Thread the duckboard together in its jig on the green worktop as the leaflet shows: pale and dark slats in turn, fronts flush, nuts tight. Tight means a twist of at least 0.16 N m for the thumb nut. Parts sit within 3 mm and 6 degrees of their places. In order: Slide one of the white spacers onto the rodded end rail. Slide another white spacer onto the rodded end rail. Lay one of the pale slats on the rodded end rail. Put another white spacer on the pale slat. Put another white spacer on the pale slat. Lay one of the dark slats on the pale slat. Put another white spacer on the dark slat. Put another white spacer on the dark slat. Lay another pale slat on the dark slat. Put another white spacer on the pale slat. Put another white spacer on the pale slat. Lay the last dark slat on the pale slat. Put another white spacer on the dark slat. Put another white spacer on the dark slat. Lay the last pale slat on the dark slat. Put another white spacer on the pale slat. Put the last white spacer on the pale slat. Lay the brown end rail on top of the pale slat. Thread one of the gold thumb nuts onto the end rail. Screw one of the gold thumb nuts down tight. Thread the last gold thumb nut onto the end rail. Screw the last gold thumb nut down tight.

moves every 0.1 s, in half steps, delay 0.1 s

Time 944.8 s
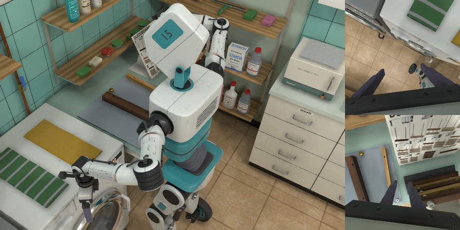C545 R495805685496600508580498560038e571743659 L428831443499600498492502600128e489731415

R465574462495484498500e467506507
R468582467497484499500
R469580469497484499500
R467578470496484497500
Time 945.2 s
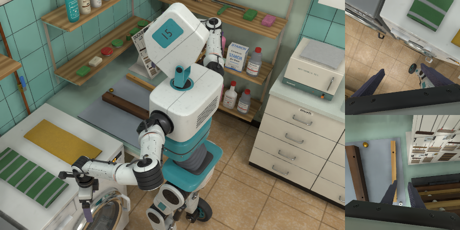C545 R485822676499600504570498571038e563744661 L428831443499600498492502600128e489731415

R466578471496484497500
R468576472497486499500
R475570475499490498500
R485564485500494500500e468516500
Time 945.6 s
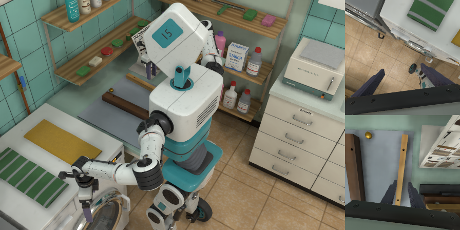C545 R479837670500600501563499578038e552749662 L427831443499600498492502600128e489731415

R493556495
R497540499
R500526500
R500512500500498500500
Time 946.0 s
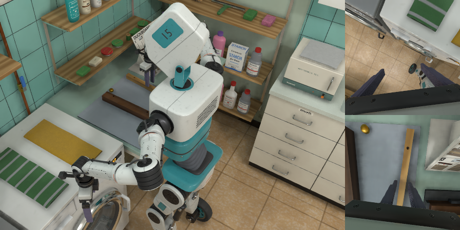C545 R477850668501600501560499580038e547753662 L428831443499600498492502600128e489731415

hold
hold
hold
R503510501
R505520502
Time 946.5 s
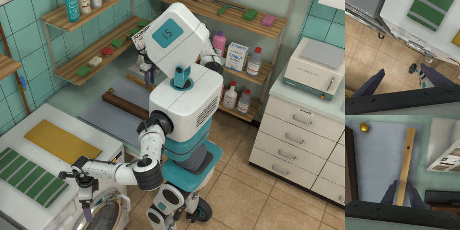C545 R477851668501600501560499580038e546754662 L428831443499600498492502600128e489731415

R505526502
R501526502
R498526501
R500524500
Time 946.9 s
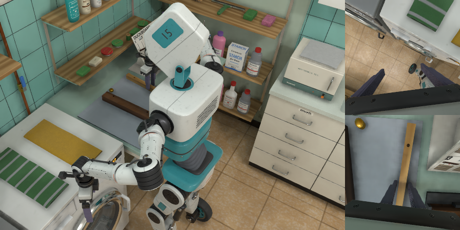C545 R477856668501600501560499580038e546756662 L428831443499600498492502600128e489731415

R500516500
R500508500
hold
hold
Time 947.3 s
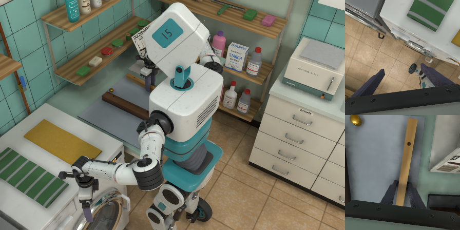C545 R477860668501600501560499580038e544758662 L428831443499600498492502600128e489731415

R500500500501500502462
hold
hold
hold
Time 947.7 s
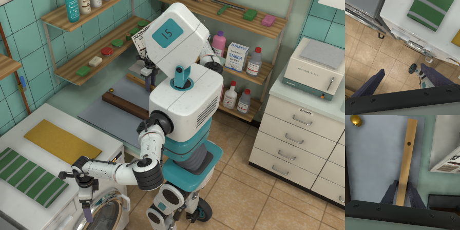C545 R477860668500600501560499580038e545758662 L428831443499600498492502600128e489731415

hold
hold
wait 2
R500482500
R500460500499500498500
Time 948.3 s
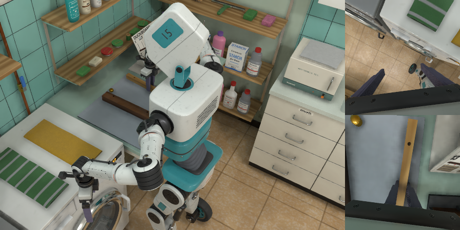C545 R477860668500600501560499580025e545758662 L428831443499600498492502600128e489731415

R499432498
R503414496499502498500
R505406493
R509408491500504500500e525460495
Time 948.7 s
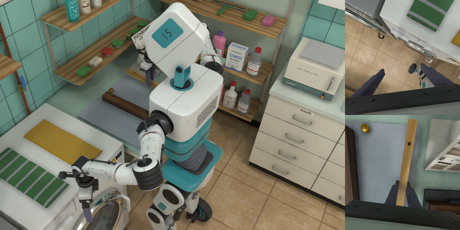C545 R477847668501600501560499580025e549753662 L427831443499600498492502600128e489731415

R512410489500504500500
R515412490499504498500
R513414490499506498500
R513414490500506500500
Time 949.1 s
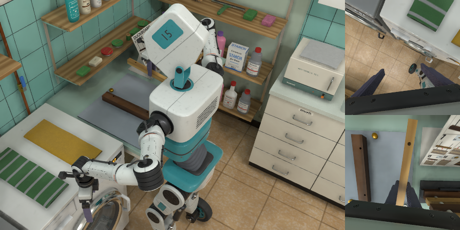C545 R479829666501600501562499578025e555745661 L427831443499600498492502600128e490731415

R513414490500506500500
R514412492499506498500e516468491
R517414497499512498500
R518414504500518500500
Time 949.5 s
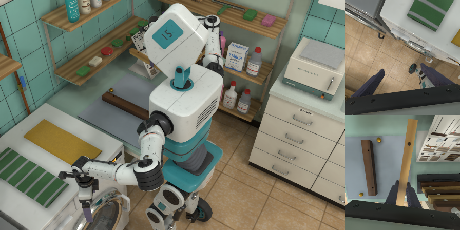C545 R483810664501600501566499575025e559739659 L428831443499600498492502600128e489731415

R521414509500522500500
R522412511500522500500
R522412511500522500500
R524416514502524499500e507468487
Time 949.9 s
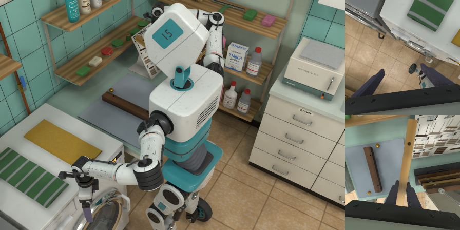C545 R487788665501600500577499564025e563734658 L428831443499600498492502600128e489731415

R527430519501526497500
R533448527499526498500
R538474536500528500500
R542490543502528499500
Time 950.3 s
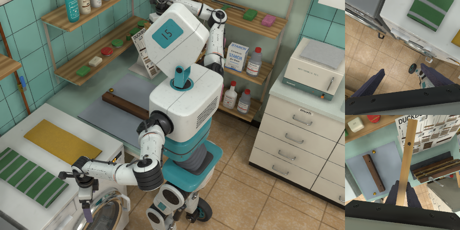C545 R494773670501600500588499548025e565729655 L427831443499600498492502600128e489731415

R546498546502528499500
R548498545502530499500
R548498545500530500500
R547500543500528500500
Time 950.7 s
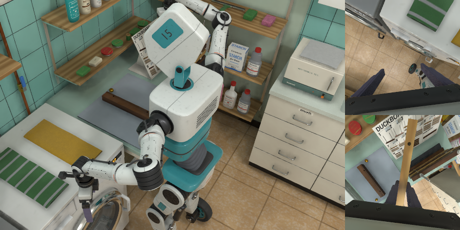C545 R504772680501600500596499527025e571732656 L427831443499600498492502600128e489731415

R546500541502528499500
R544498542502530499500e520504496
R543498545502530499500
R546498546502528499500
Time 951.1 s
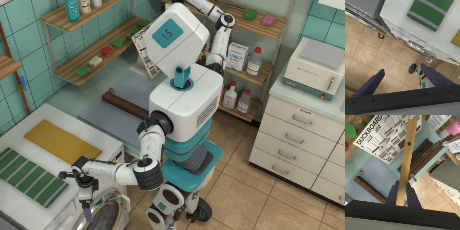C545 R514772690501600500600499505025e576735656 L428831443499600498492502600128e489731415

R548498545502528499500
R547498543500530500500
R547498543500530500500
R545498544502528499500
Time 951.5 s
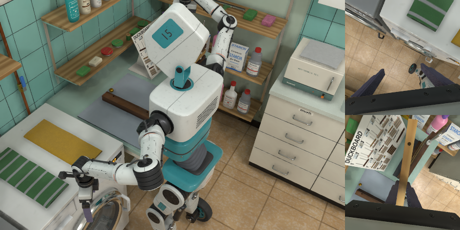C545 R525772700501600500598499482025e579737655 L428831443499600498492502600128e489731415

R545498544502528499500
R545498544502528499500
R544500542502528499500
R541504537502526499500
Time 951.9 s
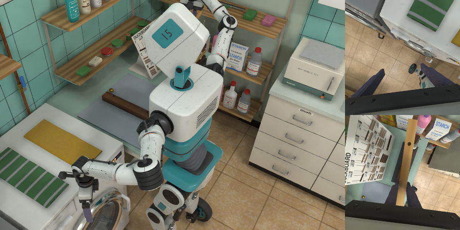C545 R535771710501600499592499461025e579737655 L428831443499600498492502600128e489731415

R528512526502518499500
R516520516502510499500
R507520508
R503514501
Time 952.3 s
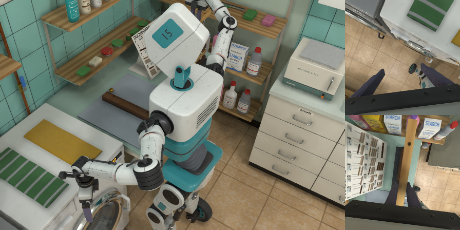C545 R542774716501600500585499448025e579738656 L428831443499600498492502600128e489731415

hold
R499500498
hold
hold
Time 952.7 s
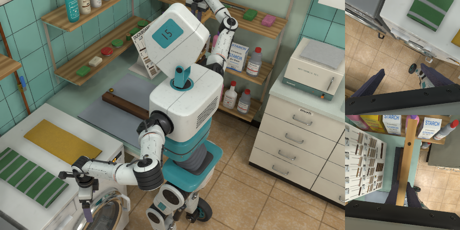C545 R543776716501600500585499448025e580740656 L428831443499600498492502600128e489731415

hold
R498500501
R499504503
R499506503
R500506500
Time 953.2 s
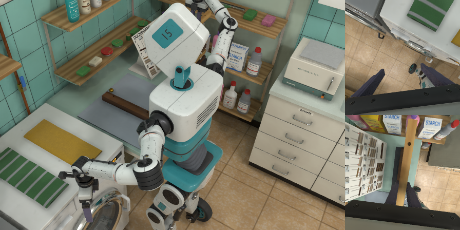C545 R542777716501600500585499448025e580740656 L428831443499600498492502600128e489731415

R500504500
R500504500
R500506500
R500508500
